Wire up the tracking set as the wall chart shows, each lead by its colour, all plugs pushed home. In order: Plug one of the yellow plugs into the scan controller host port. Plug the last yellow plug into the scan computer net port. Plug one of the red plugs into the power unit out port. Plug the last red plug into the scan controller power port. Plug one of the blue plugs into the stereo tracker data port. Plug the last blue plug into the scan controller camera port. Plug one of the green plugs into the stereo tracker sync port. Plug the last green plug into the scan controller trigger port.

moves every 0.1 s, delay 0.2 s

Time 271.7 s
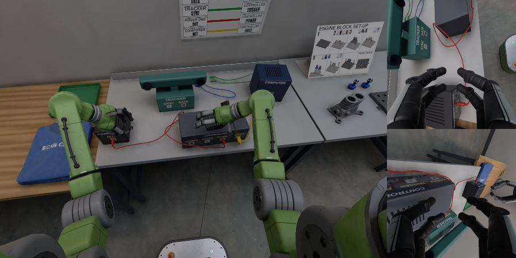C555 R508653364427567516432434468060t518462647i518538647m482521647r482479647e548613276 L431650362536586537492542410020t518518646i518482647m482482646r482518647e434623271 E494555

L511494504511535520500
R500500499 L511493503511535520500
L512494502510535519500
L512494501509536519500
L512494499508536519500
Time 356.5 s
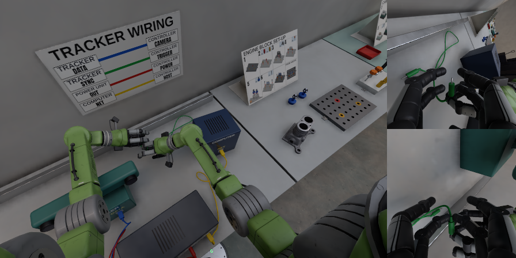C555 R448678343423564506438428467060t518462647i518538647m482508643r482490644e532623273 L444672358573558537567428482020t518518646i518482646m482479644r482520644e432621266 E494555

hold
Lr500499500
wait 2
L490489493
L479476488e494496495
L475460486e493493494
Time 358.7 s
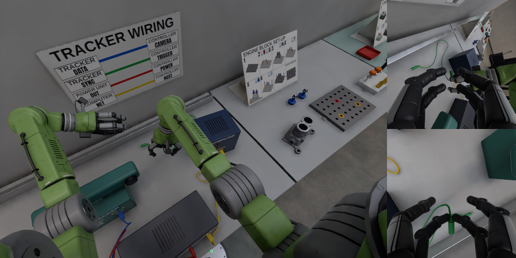C555 R469668342484599494403484485060t518462647i518538647m482508643r482490644e521604282 L430637351573558537567428482020t518518646i518482646m482482646r482518646e428613264 E494555

R511494498498501491500
hold
hold
hold
hold
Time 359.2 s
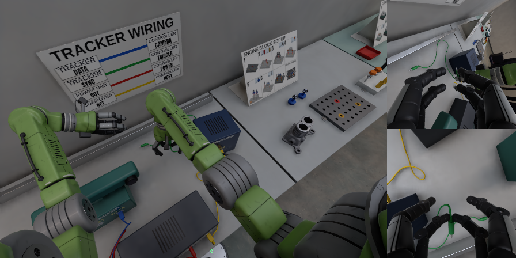C555 R474665341502600491401500487060t518462647i518538647m482508643r482490644e519600284 L430637351573558537567428482020t518518646i518482646m482482646r482518646e428613264 E494555

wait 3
L502499499 B497498500
B488494500
B475488499
B462482499
R505496493 B451477499
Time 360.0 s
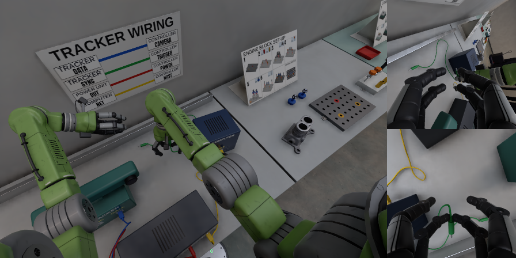C555 R475665340502600490401501487060t518462647i518538647m482508643r482490644e521599280 L431638350573558536566427483020t518518646i518482646m482482646r482518646e431613260 E494555

L505495492 B445474500
B442474500
B444475500
B450477499
R498502503500501500500 B460481499
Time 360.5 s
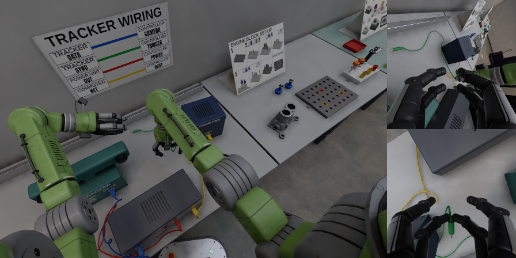C555 R474664341501600491401500487060t518462647i518538647m482508643r482490644e519600282 L430637351573558537567428482020t518518646i518482646m482482646r482518646e429613263 E494555

B472487500
R499501503500500500500 B486494500
B496501505
B498510518
B496520535
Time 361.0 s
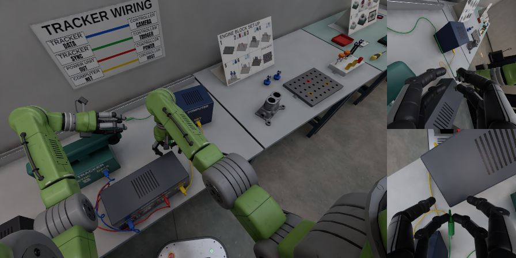C555 R473665342501600492401500487060t518462647i518538647m482508643r482490644e517600286 L430637352572558537567428482020t518518646i518482646m482482646r482518646e426613266 E494555

B493529550
B490536562
B488540570
B487542574
B488541573
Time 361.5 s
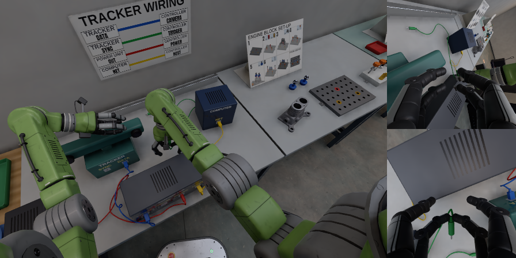C555 R473665340501600491401500487060t518462647i518538647m482508643r482490644e514600281 L430637349572558537567428483020t518518646i518482646m482482646r482518646e424613259 E494555

B489539568
B491533558
B493526546
R504499499 B496516530
B498507514
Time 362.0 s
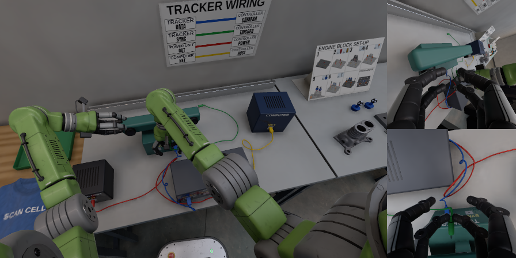C555 R475665341502600491401501487060t518462647i518538647m482508643r482490644e519600284 L432637351573558537566427482020t518518646i518482646m482482646r482518646e429613263 E494555

hold
hold
hold
hold
hold
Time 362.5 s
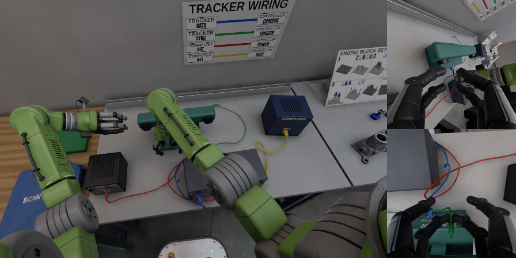C555 R474665341501600491401500487060t518462647i518538647m482508643r482490644e518600284 L431637351573558537567428482020t518518646i518482646m482482646r482518646e428613264 E494555

hold
hold
hold
hold
hold
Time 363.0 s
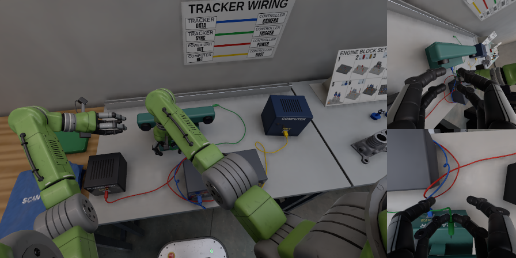C555 R474665341502600491401501487060t518462647i518538647m482508643r482490644e520600284 L431637351573558537567427482020t518518646i518482646m482482646r482518646e429613264 E494555

hold
R501515499
R502530498
R503537498
R503532499
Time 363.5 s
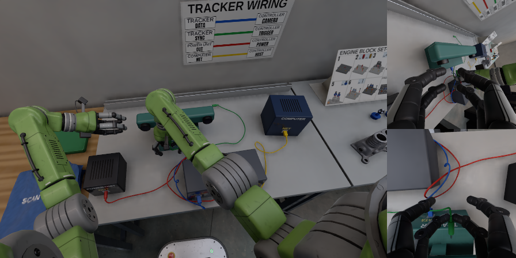C555 R474669341502600491401500487060t518462647i518538647m482508643r482490644e519602284 L431637351573558537567428482020t518518646i518482646m482482646r482518646e428613264 E494555

R503520500
R502507500
R501500499
hold
hold
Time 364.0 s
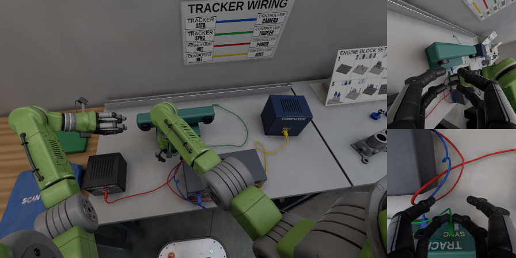C555 R475680341502600491401500487060t518462647i518538647m482508643r482490644e519606284 L431637350573558537567428482020t518518646i518482646m482482646r482518646e428613264 E494555

hold
R501499499
R500499499
hold
hold
hold
